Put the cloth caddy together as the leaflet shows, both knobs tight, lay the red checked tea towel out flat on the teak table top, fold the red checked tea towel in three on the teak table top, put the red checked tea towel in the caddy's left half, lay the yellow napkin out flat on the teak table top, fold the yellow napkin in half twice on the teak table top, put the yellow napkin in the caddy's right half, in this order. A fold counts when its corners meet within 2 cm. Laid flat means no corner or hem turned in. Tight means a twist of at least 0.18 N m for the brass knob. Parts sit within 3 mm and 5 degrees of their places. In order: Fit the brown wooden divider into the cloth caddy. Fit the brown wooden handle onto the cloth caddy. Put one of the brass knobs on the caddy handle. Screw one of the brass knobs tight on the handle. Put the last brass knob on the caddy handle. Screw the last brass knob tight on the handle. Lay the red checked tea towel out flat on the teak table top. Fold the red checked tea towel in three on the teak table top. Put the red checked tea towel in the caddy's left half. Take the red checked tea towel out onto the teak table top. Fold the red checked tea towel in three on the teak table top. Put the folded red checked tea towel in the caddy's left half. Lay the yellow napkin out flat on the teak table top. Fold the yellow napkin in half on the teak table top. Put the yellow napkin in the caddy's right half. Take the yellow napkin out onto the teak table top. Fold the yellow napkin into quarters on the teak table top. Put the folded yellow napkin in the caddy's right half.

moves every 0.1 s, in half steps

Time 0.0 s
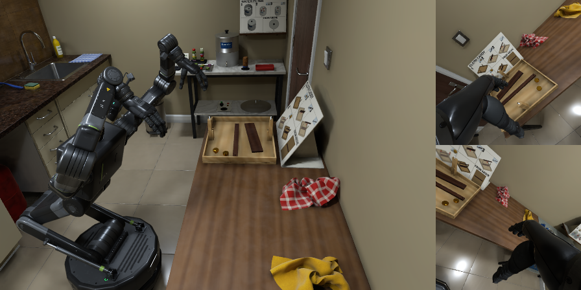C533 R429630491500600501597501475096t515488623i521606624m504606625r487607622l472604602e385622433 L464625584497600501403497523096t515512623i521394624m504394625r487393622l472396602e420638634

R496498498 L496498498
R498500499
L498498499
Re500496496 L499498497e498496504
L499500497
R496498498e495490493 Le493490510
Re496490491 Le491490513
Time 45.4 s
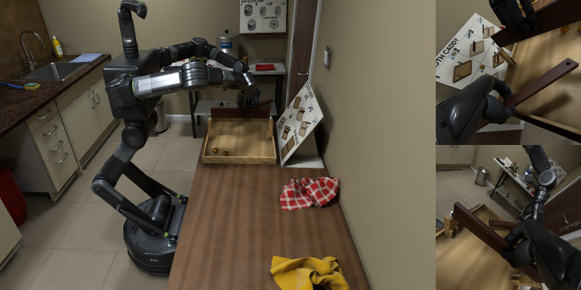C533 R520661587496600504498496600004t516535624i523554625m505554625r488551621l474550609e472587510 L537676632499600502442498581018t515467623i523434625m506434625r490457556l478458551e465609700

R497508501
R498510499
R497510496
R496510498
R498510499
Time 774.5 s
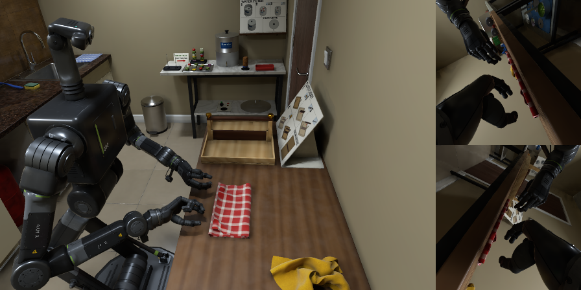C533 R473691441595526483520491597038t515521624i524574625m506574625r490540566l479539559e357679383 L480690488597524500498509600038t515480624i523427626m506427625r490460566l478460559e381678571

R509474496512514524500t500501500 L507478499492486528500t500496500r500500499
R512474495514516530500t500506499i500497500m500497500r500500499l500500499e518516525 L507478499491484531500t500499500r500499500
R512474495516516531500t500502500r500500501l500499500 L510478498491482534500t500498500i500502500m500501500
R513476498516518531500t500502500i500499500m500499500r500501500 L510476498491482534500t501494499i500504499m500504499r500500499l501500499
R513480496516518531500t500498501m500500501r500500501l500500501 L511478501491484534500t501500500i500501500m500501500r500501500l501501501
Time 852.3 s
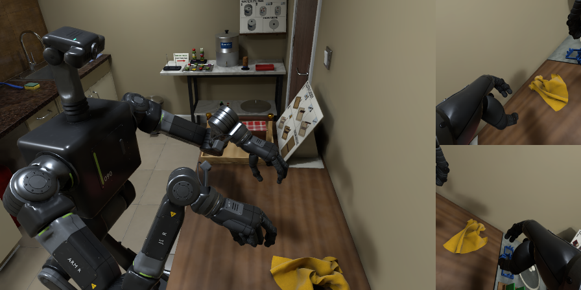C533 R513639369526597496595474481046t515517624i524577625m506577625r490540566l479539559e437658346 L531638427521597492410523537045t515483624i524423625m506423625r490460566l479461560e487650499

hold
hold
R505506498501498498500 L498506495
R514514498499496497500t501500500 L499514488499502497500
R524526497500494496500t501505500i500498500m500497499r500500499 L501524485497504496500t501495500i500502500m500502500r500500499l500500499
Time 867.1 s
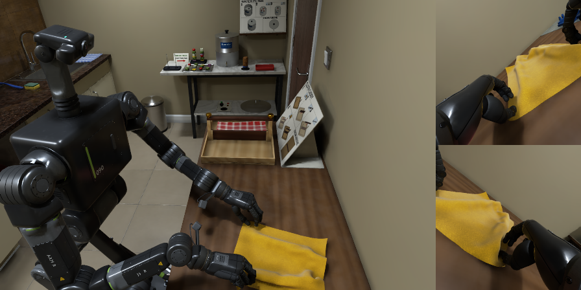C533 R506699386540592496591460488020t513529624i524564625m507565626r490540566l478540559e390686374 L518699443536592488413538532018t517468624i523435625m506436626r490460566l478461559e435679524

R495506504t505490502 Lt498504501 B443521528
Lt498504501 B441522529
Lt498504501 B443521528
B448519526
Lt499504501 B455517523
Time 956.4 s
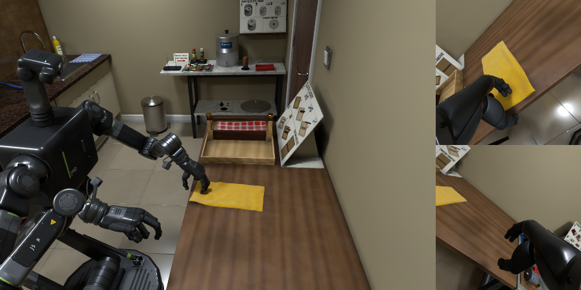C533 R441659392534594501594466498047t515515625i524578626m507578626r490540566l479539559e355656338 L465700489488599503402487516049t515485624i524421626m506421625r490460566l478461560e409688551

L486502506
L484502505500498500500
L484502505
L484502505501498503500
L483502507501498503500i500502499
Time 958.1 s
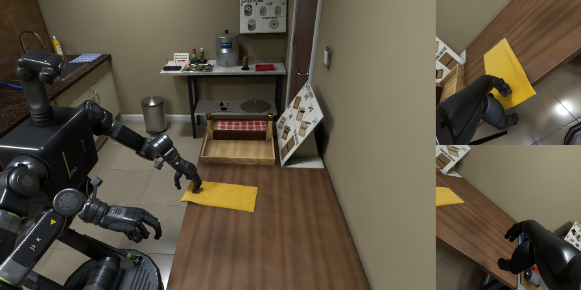C533 R441659392534594501594466498047t515515625i524578626m507578626r490540566l479539559e355656338 L457700491487599503402487513048t515485624i524422625m506421625r490460566l478461560e405690553

L496504503498502487500
L494508503497500480500i500499500
L491510504496500478500i500498500
L491510504496500478500t500501500m500499500
L492510503496500478500i501498500m500499500
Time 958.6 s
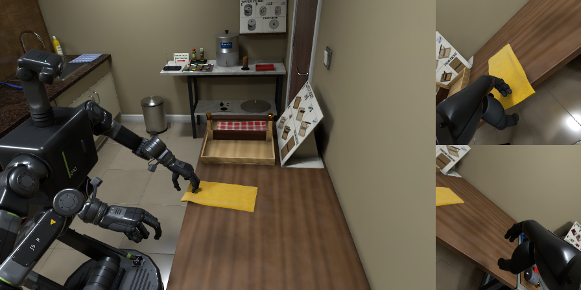C533 R441659392534594501594466498047t515515625i524578626m507578626r490540566l479539559e355656338 L456701491503600500401503514049t515485624i523421626m506421625r490460566l478461560e399692557

L495512502497500476500
L496512503496500473500
L496512503494502472500i500499500
L496512503494502472500
L498512504495500470500
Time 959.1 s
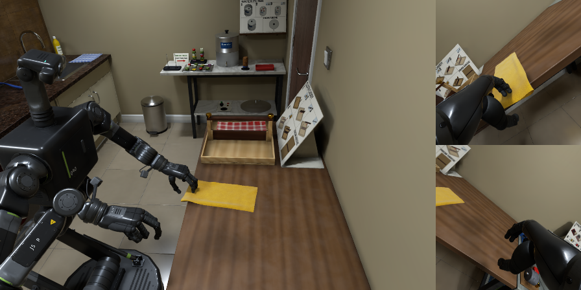C533 R441659392534594501594466498047t515515625i524578626m507578626r490540566l479539559e355656338 L456703491526597496404526514050t515486624i524420626m506421625r490460566l478461560e388695563

L499512502495500470500i500501500e456504524
L499512502495500470500
L499512502495502470500
L499512502493502469500
L499512502493502469500
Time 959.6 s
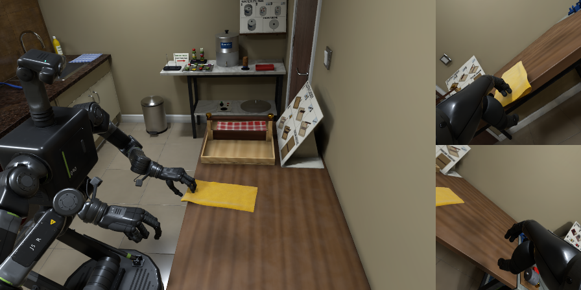C533 R441659392534594501594466498047t515515625i524578626m507578626r490540566l479539559e355656338 L456705491549587492414550513051t515486624i524421626m506420625r490460566l478461560e377696568

L499512502493500469500
L499512502495500470500m501500500
L499514502495500470500e461506502
L501514503495502470500m500501500
L501510503497502476500t500499500
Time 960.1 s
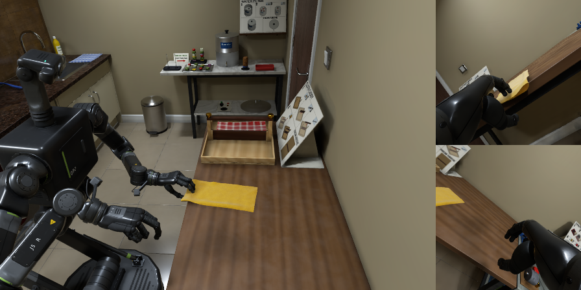C533 R441659392534594501594466498047t515515625i524578626m507578626r490540566l479539559e355656338 L456707491570571489430571510051t515486624i524420626m507420625r490460566l478461560e367697569

L504504502498502487500t500494500i499504500m499503500r500500499l500500499
L504498500t500498500i500503500r500500501l501500500
L506494501499500502500t500495500i500505500m500505500r500500501
L506492501t500496500i500505500m500505500r500500501
L507492499i500506500m500505500
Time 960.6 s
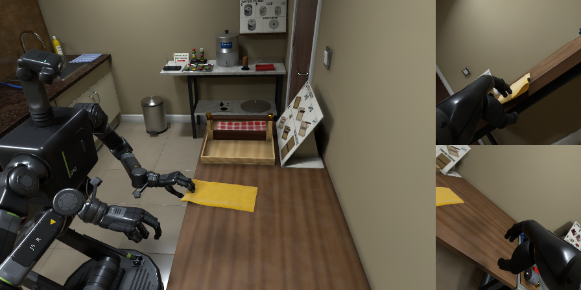C533 R441659392534594501594466498047t515515625i524578626m507578626r490540566l479539559e355656338 L457706491573567488433574510042t515481624i524424626m506424625r490460566l479461560e366698569

L507492499t500497500i500506500m500505500
L506490501501500503500t500497500i500506500m500505500
L504492500t500497500i500506500m500505500
L504496502t500497500m500505500
Lt500497500
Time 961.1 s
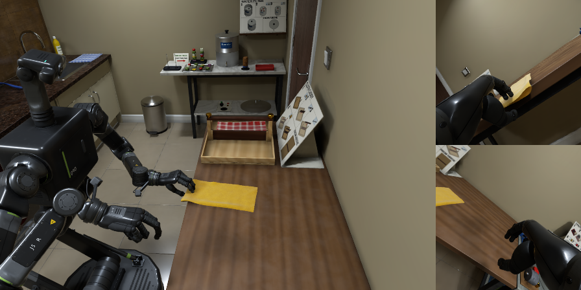C533 R441659392534594500594466498047t515515625i524578626m507578626r490540566l479539559e355656338 L458705491572568488433573510030t515476624i524432626m506431625r490460566l479461560e367698568

Lt500501500i500502499m500501499
Lt500496499i499505499m500503499r500500499l500500499
Lt500499500i500501500m500501500l499500500
Lt500498500i500502500m500501500
Lt500494499i499505499m500503499r500500498l500499499
L502500501t500497501i500502500m500502500r500500501l501500500
L502500501501500503500t500498500i500503500m500502500r500500501
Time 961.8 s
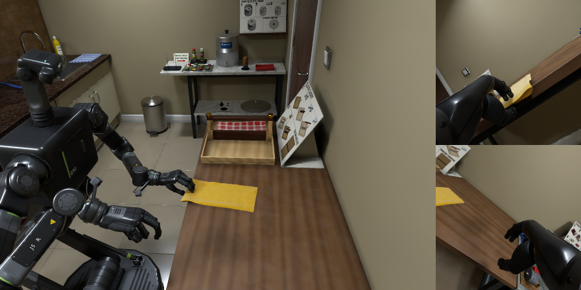C533 R441659392534594501594466498047t515515625i524578626m507578626r490540566l479539559e355656338 L458704491572568488433573510021t515470624i524434626m506434625r490460565l479461559e367698568

L500498500t500501501i500503500
L502498501500498504500t500499500
L502498501500498504500t500494499i499505499m500503499r500500499l500500499
L502496501t500497500i500505499m500505500r499500500l500499500
L500498500t500497499m500502499r500500499
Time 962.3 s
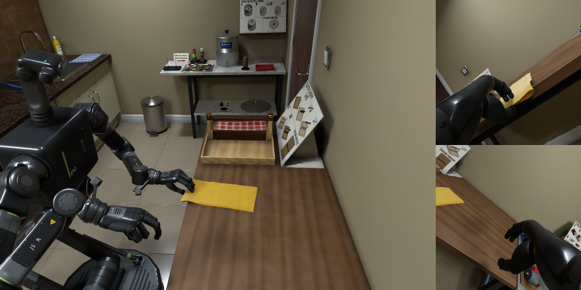C533 R441659392534594501594466498047t515515625i524578626m507578626r490540566l479539559e355656338 L458704491571570489431571510015t515467624i524437626m506437625r490460566l479461559e368698568

L497500501500500496500t500501500m500501500r500500501l500500501
L495502502498500490500i500501500m500501500
L495502502498500487500t500496499i499504499m500503499r500500499l500500499
L496500503498500487500t501491497i499506498m500505498r500500497l500500497
L496500503498500487500t501489497i499507498m500506498l501500497
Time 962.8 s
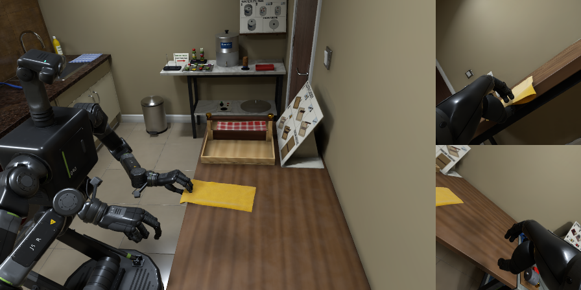C533 R441659392534594501594466498047t515515625i524578626m507578626r490540566l479539559e355656338 L457704491576564488437577509007t516462622i524440625m506440624r490460564l479461558e365698568

L495502504498500487500r500500497l501500497
L494502503498500487500r500500497
L495504502498500490500t500497499i499504499l500500498
Li499504499m499503499r500500497l500500498
Lt500497499l500499498
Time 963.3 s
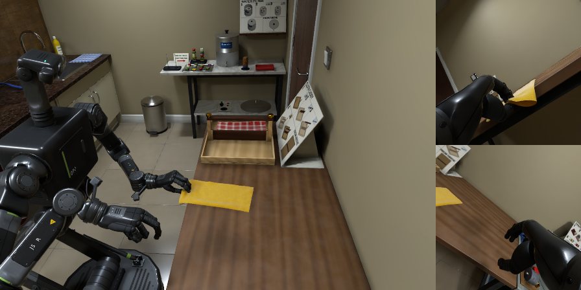C533 R441659392534594501594466498047t515515625i524578626m507578626r490540566l479539559e355656338 L456703491581557487444582508000t516457621i523443624m506442624r490460560l479461555e362699567

Lm500504499r500499497l500499498
Ll500499498
L502500501r500499498l500499498
Lt500497499i500504499r500499498l500499498
L502498501
Lr499499499
Lt500496499i499503499r499498499
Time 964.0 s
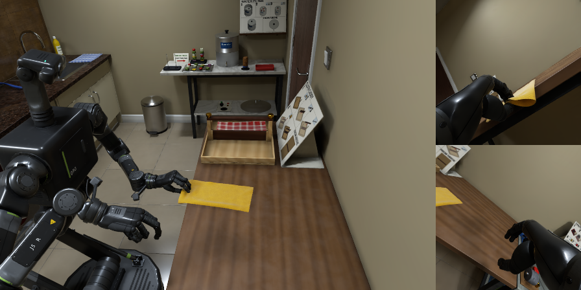C533 R441659392534594501594466498047t515515625i524578626m507578626r490540566l479539559e355656338 L456703491581557487443582508000t516458621i524444624m507443624r490458556l478458551e362699567

hold
hold
Lm499504499
Li500504499
hold
Lt501495499
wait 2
Li499504498m500505498
Lt501494498
hold
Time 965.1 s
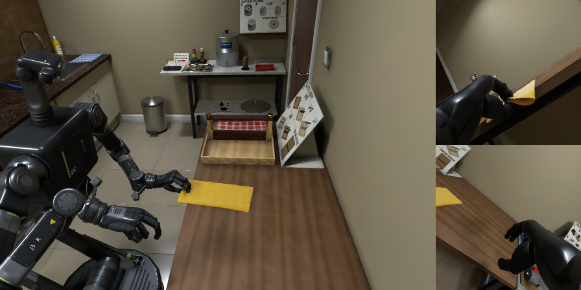C533 R441659392534594501594466498047t515515625i524578626m507578626r490540566l479539559e355656338 L456703491581557487443582508000t516457622i524444624m506443624r490457556l478458551e362699567

L504494502501500503500
L504488502502500505500i499505499
L504482502501500507500
L504476502502500510500
L506470501502500514500
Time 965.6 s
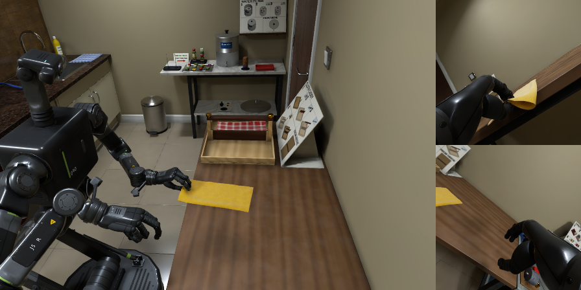C533 R441659392534594500594466498047t515515625i524578626m507578626r490540566l479539559e355656338 L457699491578562488439579509000t516457622i523445625m506444624r490457556l478458551e364698568

L507468499504500518500
L511468497504500518500
L513468496505500516500
L515468497505500516500
L517468498504500518500
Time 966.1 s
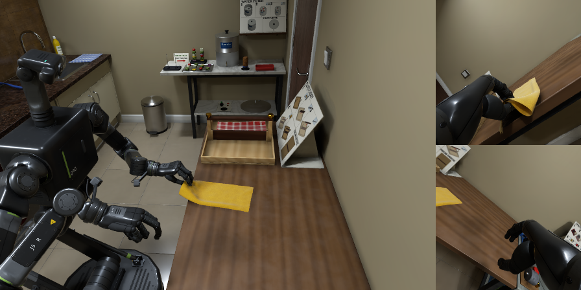C533 R441659392534594500594466498047t515515625i524578626m507578626r490540566l479539559e355656338 L459692490568573491428568512000t516457622i523445625m506444624r490457556l478458551e373698567

L520468497504500518500
L521468495504500518500
L521470495504500518500e562488485
L521472495503500520500
L522474498505500521500
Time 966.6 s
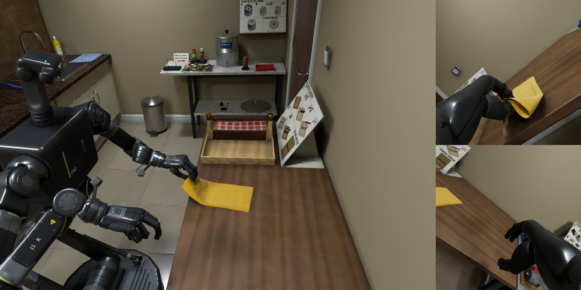C533 R441659392534594500594466498047t515515625i524578626m507578626r490540566l479539559e355656338 L464685489555583493418555514000t516457622i523445625m506444624r490457556l478458551e387695563

L522476498505500521500
L524476497505500521500
L523478494506500523500
L523482494505500521500
L522484496506500519500
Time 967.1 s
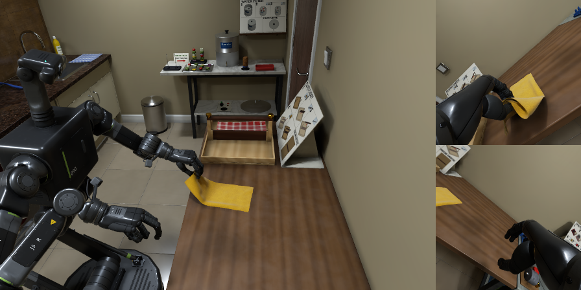C533 R441659392534594500594466498047t515515625i524578626m507578626r490540566l479539559e355656338 L469681488539592497409539516000t516457622i523445625m506444624r490457556l478458551e401692556

L517486498503500515500
L512488499502502513500
hold
hold
L499498502
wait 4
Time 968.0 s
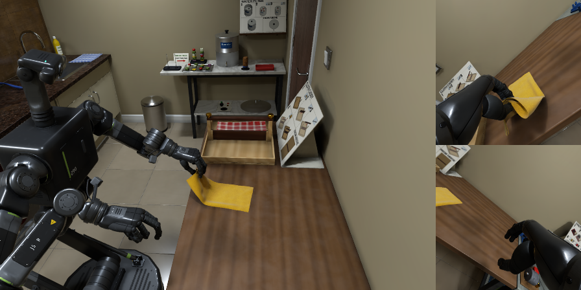C533 R441659392534594501594466498047t515515625i524578626m507578626r490540566l479539559e355656338 L471680487532595499407532518000t516457622i523445625m506445624r490457556l478458551e407689552

B504499500
B516498500
B530496500
B537495500
B533495500
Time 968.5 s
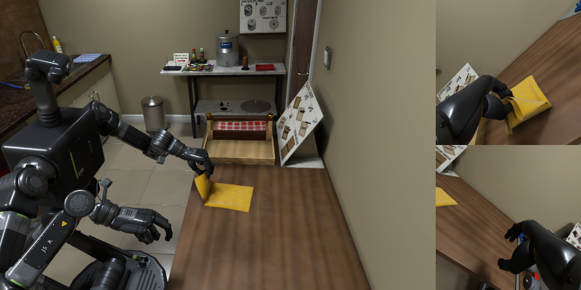C533 R452659389534594500594466498047t515515625i524578626m507578626r490540566l479539559e366656335 L482680485532595499407532518000t516457622i523445625m506445624r490457556l478458551e417689550

B521497500
hold
hold
hold
hold
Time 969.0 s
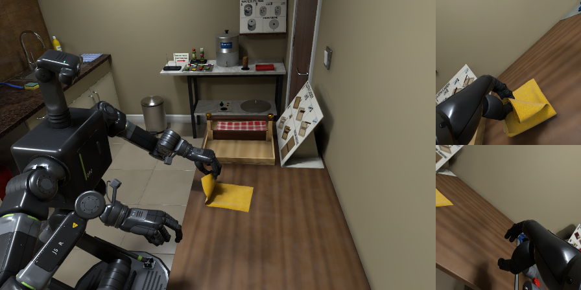C533 R456659388534594500594466498047t515515625i524578626m507578626r490540566l479539559e371656334 L486679484533595499407532518000t516457622i523445625m506445624r490457556l478458551e422689549

hold
hold
hold
hold
hold
